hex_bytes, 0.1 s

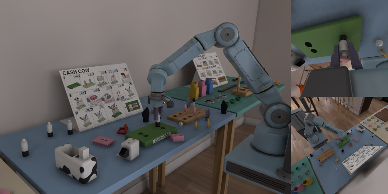R 57 388 1049, 0 100 -1, 68 1 73, 20. Base. Camera 461, 0 27 96, 100 -2 0

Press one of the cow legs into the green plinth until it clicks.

8038048098008007F2DAD800800800
